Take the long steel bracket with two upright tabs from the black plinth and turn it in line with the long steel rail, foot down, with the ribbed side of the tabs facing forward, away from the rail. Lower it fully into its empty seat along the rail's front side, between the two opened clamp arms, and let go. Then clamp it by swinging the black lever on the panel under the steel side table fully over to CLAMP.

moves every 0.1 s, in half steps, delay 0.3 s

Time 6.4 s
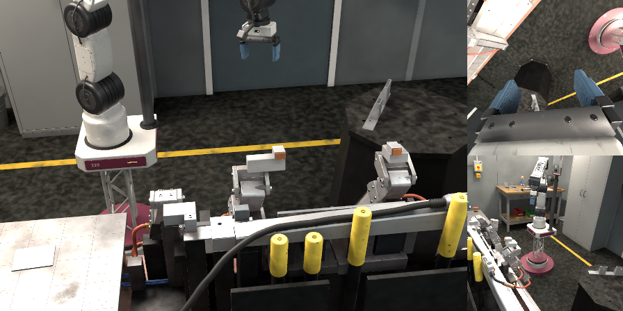C535 R519688650504599490407508537094e386611737

hold
R508506507502500499500
R520516519504500498500
R538532533506500499500
R553544546508500498496
R564552556510500498500
R569554562512500497495
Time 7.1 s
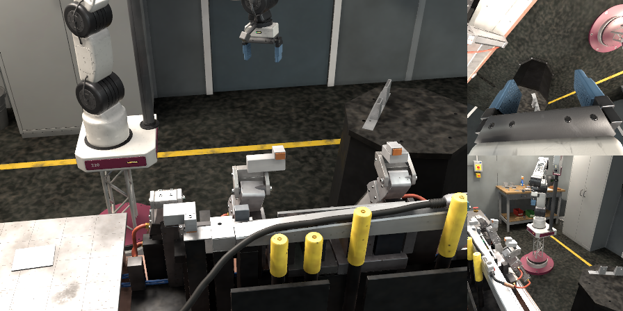C535 R523691654505600492407508537094e388611737

R572556563512502497500
R572558563511502495500
R572556563511500495500
R572558563512500497497
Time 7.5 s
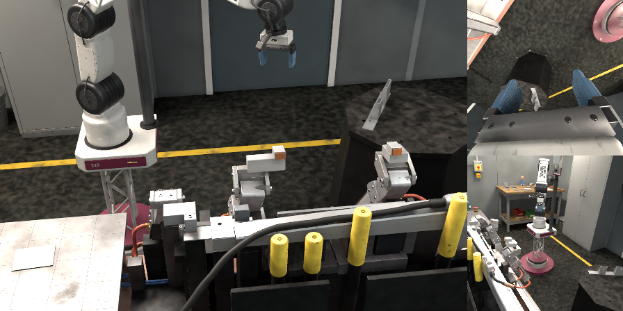C535 R538703667507600500408506538089e398615735

R571560566512500497500
R572556563512500497500
R572556563512500497500
R572558563512500497497
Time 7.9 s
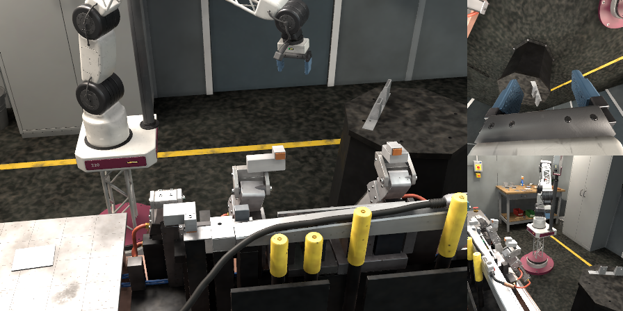C535 R553716681509599508408505539086e410619734

R572556563513502494507
R572556563513502494500
R572556563512500497500
R572558563512500497496
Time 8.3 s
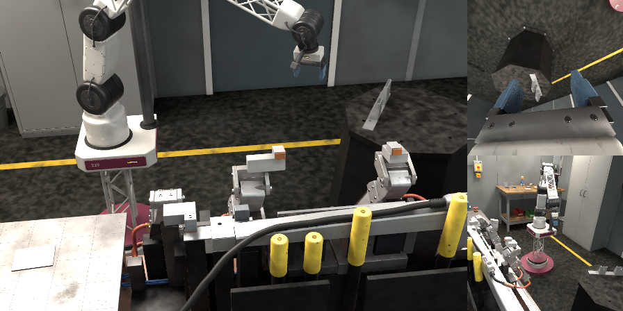C535 R569728695512598516408504540083e424625733

R572558563511500495500
R572556563511502495495
R572556563512502497505
R573556561514500496490
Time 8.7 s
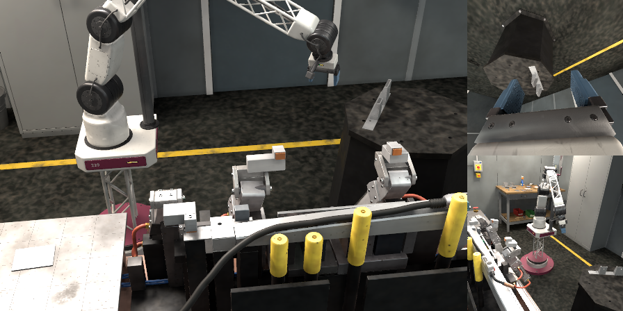C535 R584740708514596524409503540083e438633734

R572556563513500494500
R571556562511502495500
R572556563512500497500
R572556563512500497500
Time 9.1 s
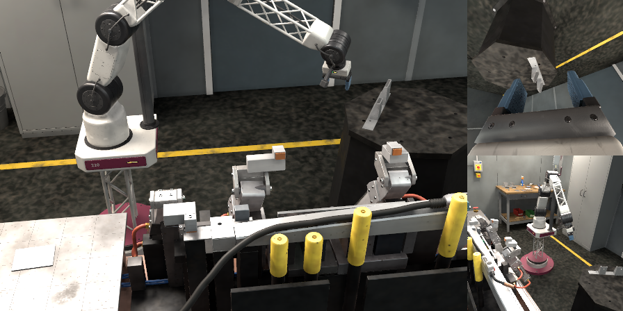C535 R600753722517593533409502541073e452642736

R574556563511502495500
R574556563511502495503
R573556561509500496500
R571556562507500497497
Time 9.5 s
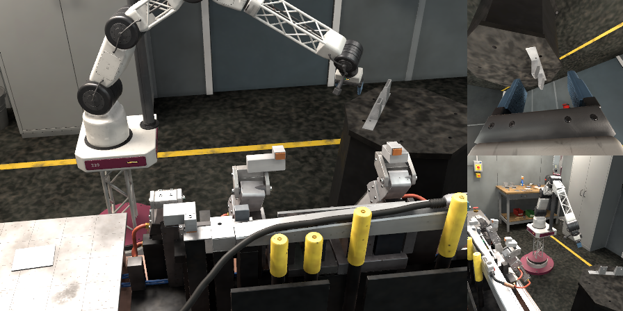C535 R616765736519590540409501542073e466654739

R571556562505500497500
R573556561504500498493
R570554560
R565552553501502497492
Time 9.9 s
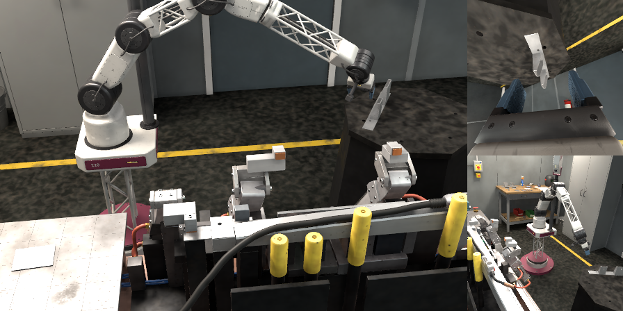C535 R631777749520587545409500542076e480668743

R553542546
R539530532
R524516518500500500500
hold
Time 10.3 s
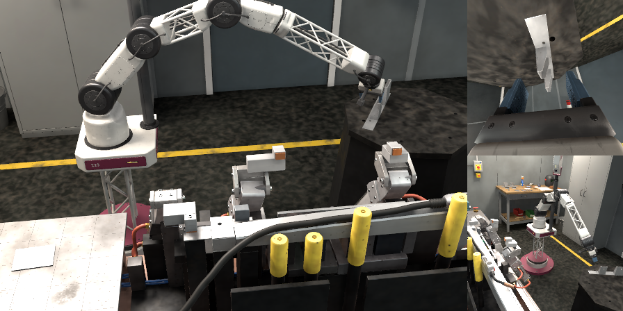C535 R644788761521587545409500542068e491682748

hold
hold
R501502502502500499500
R506512508505500497500
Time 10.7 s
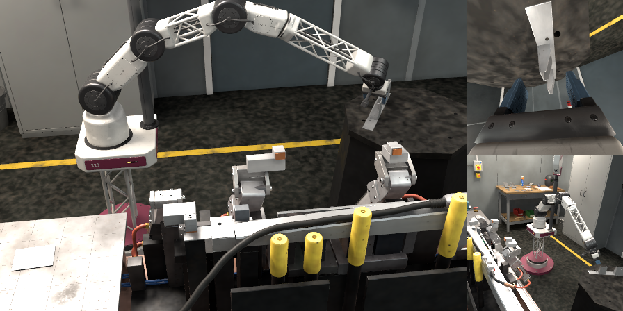C535 R647790763521587545409500542068e493685749

R510526517509500496500
R514544531514500493500
R520552537518500491500
R520554537516500492500
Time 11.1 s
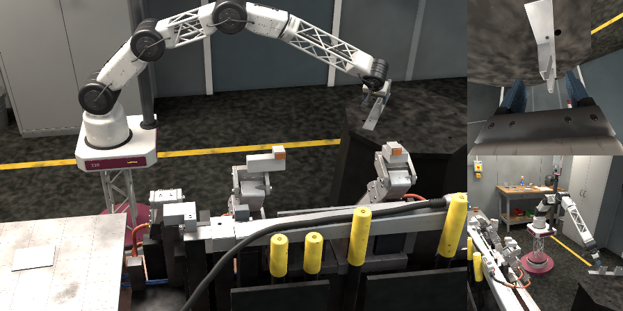C535 R649793765522585548409500542068e495687749

R516546534513500494500
R514544531509502496500
R514540529507502497500
R512534525505500497500
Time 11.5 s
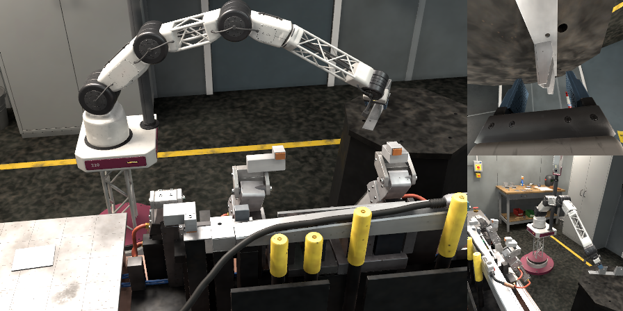C535 R653804773526577558409500542068e499696751

R509528520504500498500
R508514512
hold
hold
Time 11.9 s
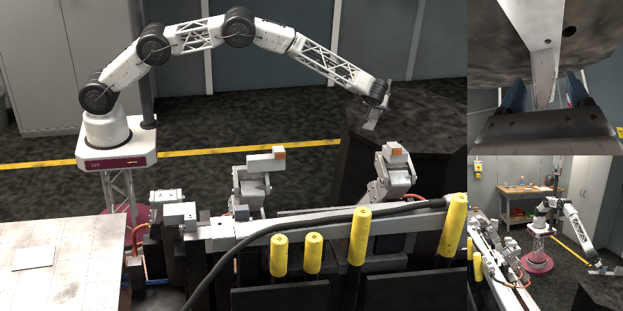C535 R655811778528575561409499542068e502702753

R498500501500500500460
R498500501500500500460
R500500500500500500460
R500500500500500500460
R500500500500500500460
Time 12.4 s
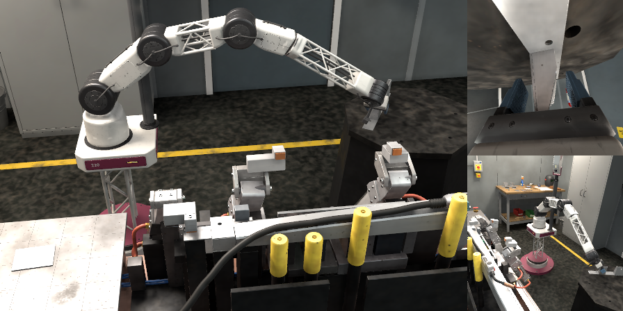C535 R655812779528574561410500543067e502703753

R500500500500500500469
hold
hold
hold
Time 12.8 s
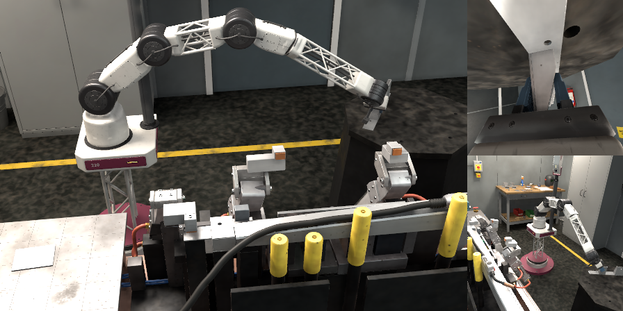C535 R655812779528574561410500543030e502703753

hold
R500500482500496500500
R503500463500494500500
R502500444499492498500
R503500437499490498500
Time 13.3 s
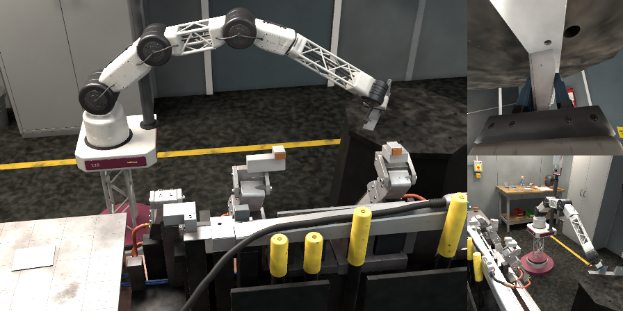C535 R656812778528574561409499542029e502703752

R505500431499490498500
R506500433499490498500
R506500429499490498500
R505500431499490498500
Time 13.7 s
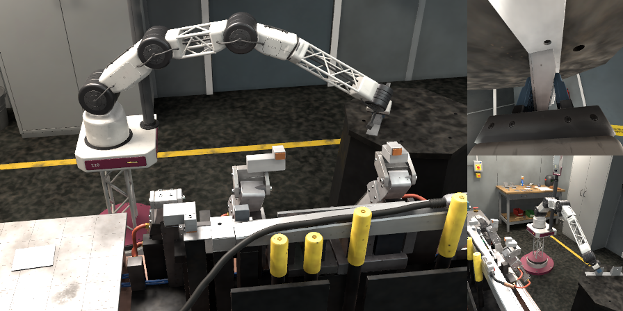C535 R656812766523574563406499535029e504707745

R505500431501490497500
R505500436501490497500
R505500445499492498500
R505500458499494498500
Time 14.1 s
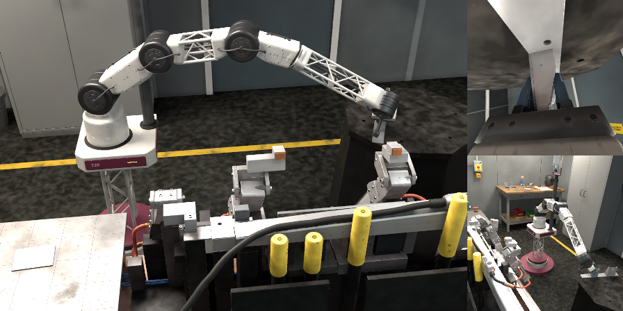C535 R657812751517574565404499527029e506712737

R503500479
R501500493
hold
hold
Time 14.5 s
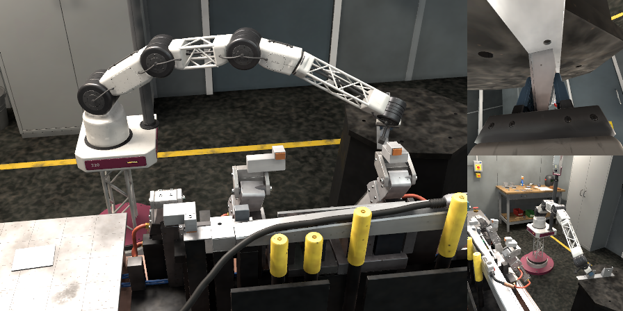C535 R657812742514574565403499522029e507716732

R501500497499500498540
R499500498499500498540
R499500498499500498540
R500500500499500498540
R500500500499500498533
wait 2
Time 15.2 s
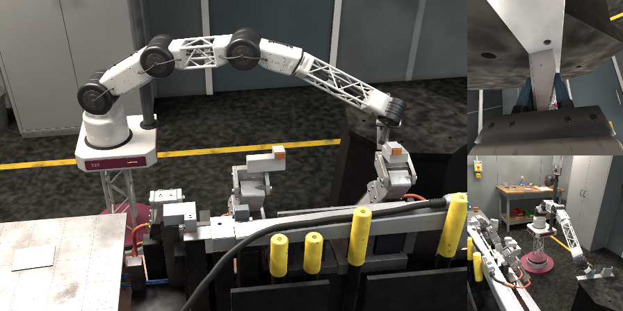C535 R657812742515574565403499523045e507716732

hold
R500498500500500500507
R500492500496496497500
R502482499490492494512
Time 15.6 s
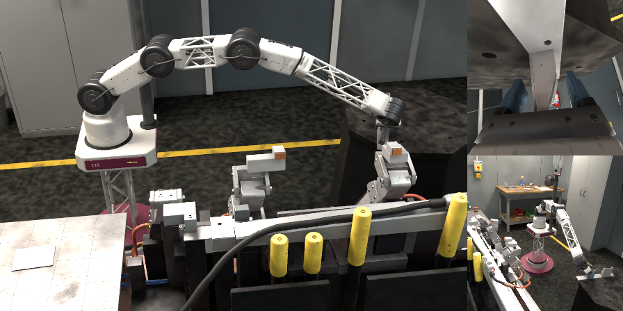C535 R657812742515574565403500523070e507715732

R501468497484486490500
R499460498481482487506
R499460498478478486500
R501464497475476485500
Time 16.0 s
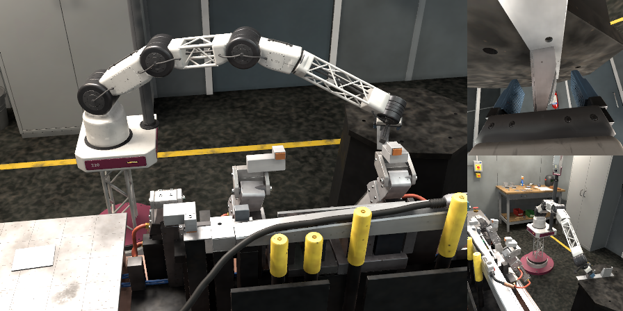C535 R657809741515577562402504518088e506712733

R501468497474476483500
R501474497474478483500
R500478496474478483500
R498480496474478483500
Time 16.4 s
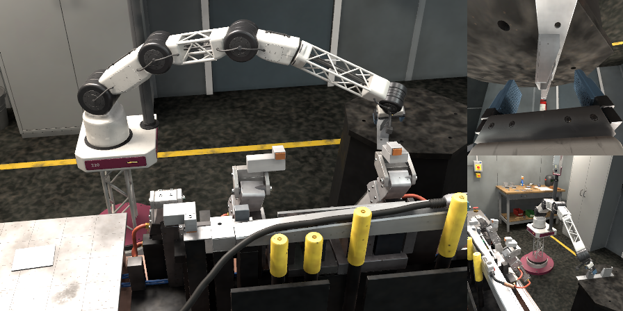C535 R657801741514585551401517500094e504706737

R496488500474476483500
R496490502474476483500
R496492502475478485500
R495492503475478485500
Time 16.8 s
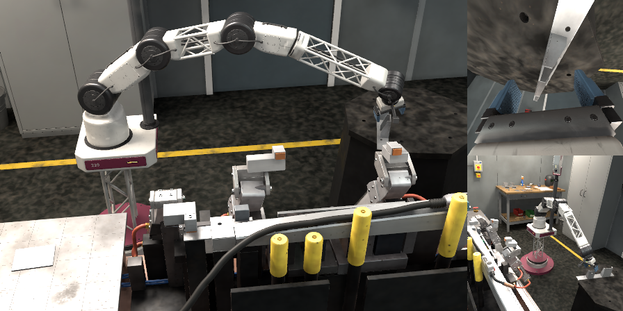C535 R657796740518591537406527479094e501700740

R494494501474478483500
R496494500474478483500
R496492502474476483500
R495492504474476483500e484466518
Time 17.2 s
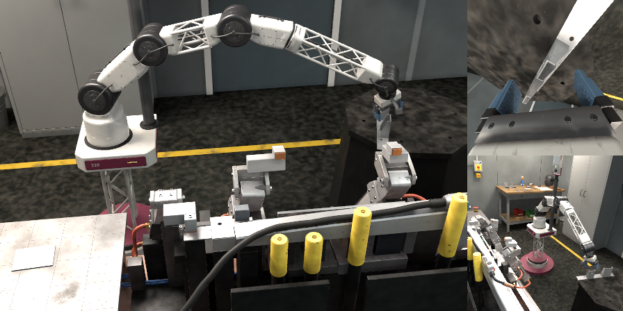C535 R656795741524594523415532458094e497694744

R495492503475478485500
R496492502475478485500
R496490502474478483500
R495492503474476483500
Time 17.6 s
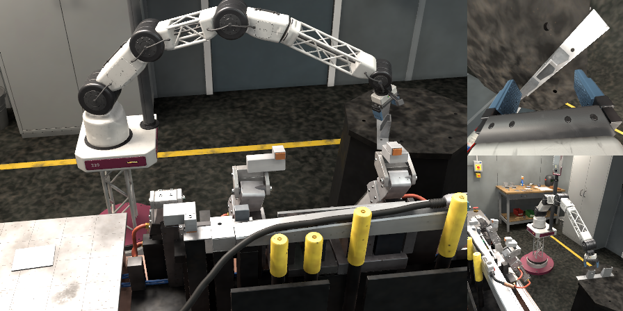C535 R655793741533594510428532438094e494687747

R496492502474476483500
R497490504474478483500
R495492504474478483500
R497488504474478483500
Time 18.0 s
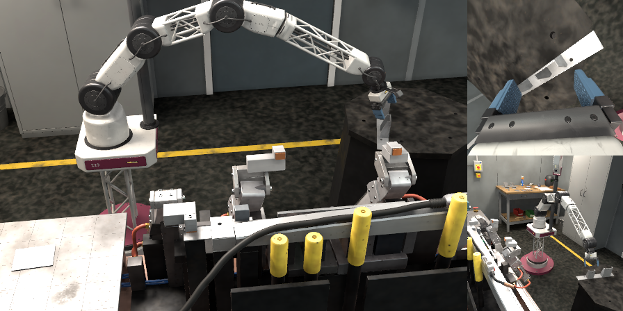C535 R654791741543590499444526421094e489682750

R496490502475478485500
R495490504475476485500
R495492504477478484500
R497490504480480485500
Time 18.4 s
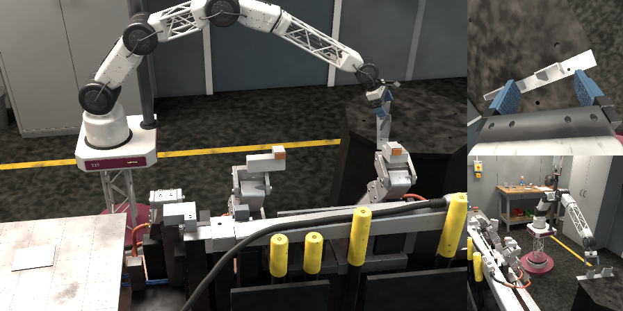C535 R654789742554583491461515409094e486678752

R497496504484486490500
R499494503489490492500
R498500501494494496500
hold
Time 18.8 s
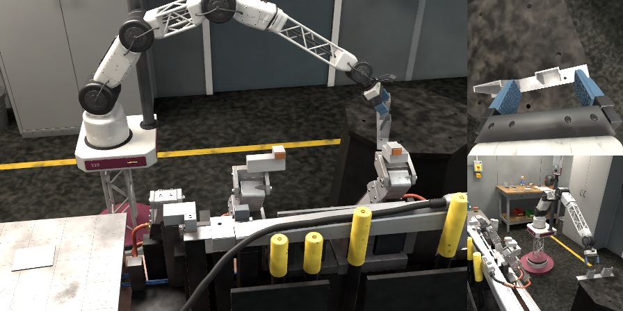C535 R653787743564576487477503403094e482676754

hold
hold
R506514499
R510530498
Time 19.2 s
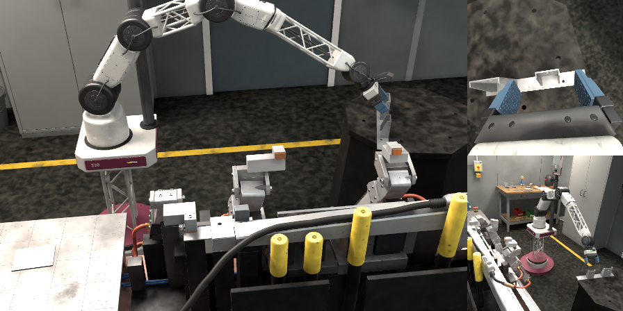C535 R653787743567573487480500402094e482676754

R514548496
R519554493
R520556495
R518554496
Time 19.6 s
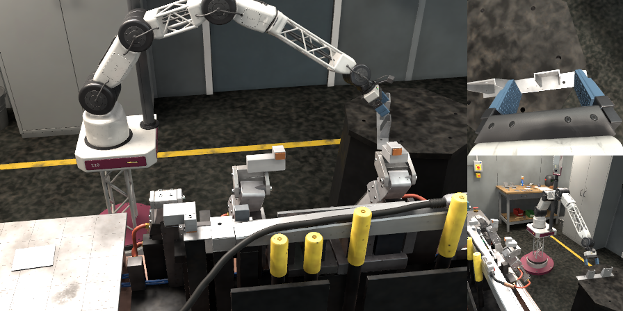C535 R655793742566573487480500402094e485680753

R516548497
R515546495
R514538496
R510532498
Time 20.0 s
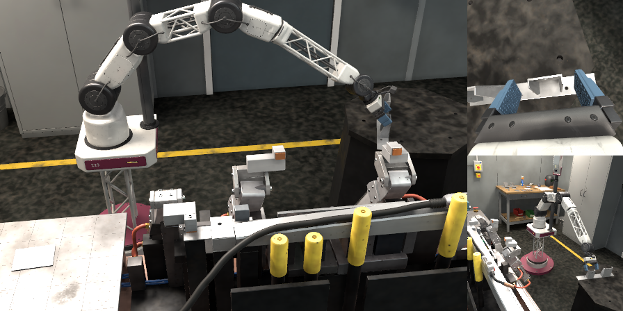C535 R659805741566574487480500402094e490689753

R506516499
hold
hold
R500500500500500500460
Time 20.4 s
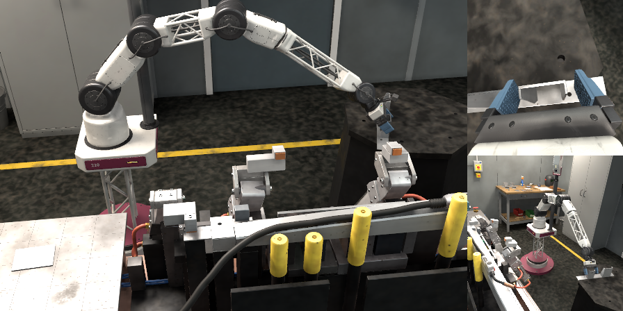C535 R661811741567573487480500402094e493694752

R500500500500500500460
R500500500500500500460
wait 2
R500500500500500500460
R500500500500500500460
R500500500500500500490
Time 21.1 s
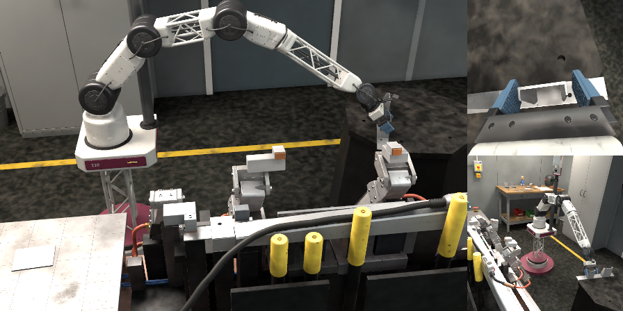C535 R661811741567573487480500402073e493694752

R500498500500500500490
R500486500500500500490
R500470500
R500448500
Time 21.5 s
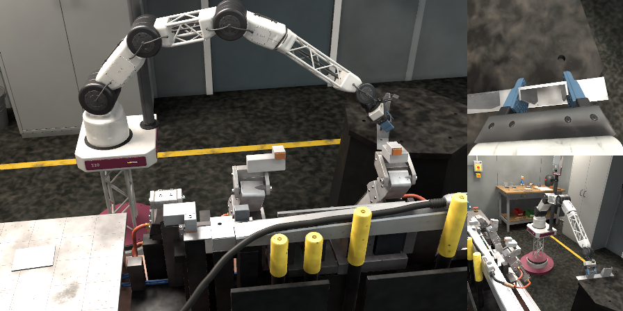C535 R661811741567573487480500402060e493694752

R499436503505500497500
R497438504
R497454504
R499476503
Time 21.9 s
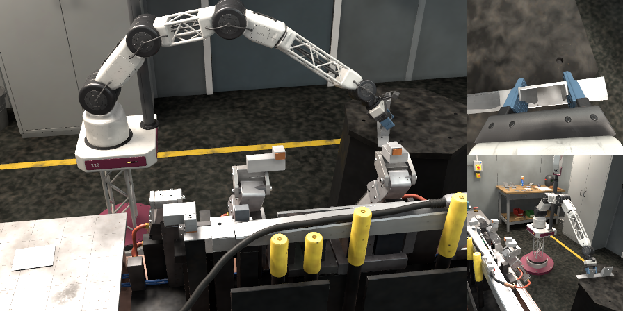C535 R661805741566573485481497402060e491689753

hold
hold
R498494501
R497492499508500498500
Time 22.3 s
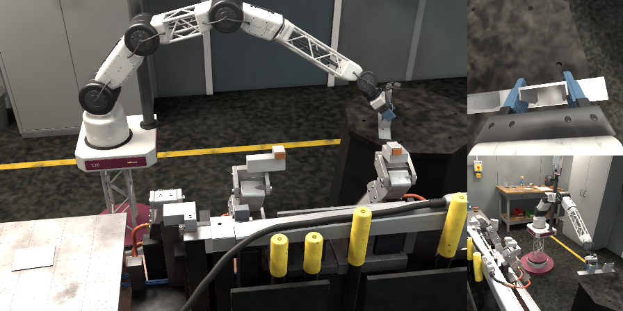C535 R661797741566573485480498402060e490686753

R490482489508502498500
R484468475506506499500
R475448456506510499500
R468434442505514497500
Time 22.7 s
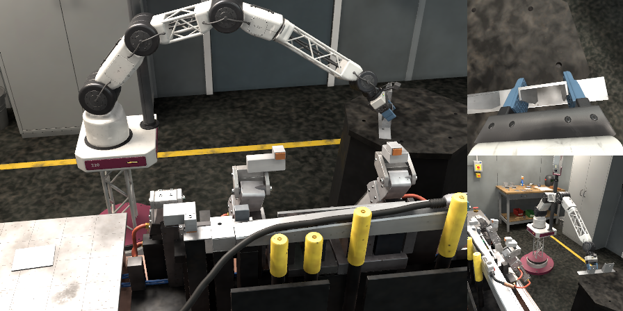C535 R661797740567573486480499402060e489685752

R464426433505516497500
R460426433506516499500
R458422429506516499500
R459422427506516499500
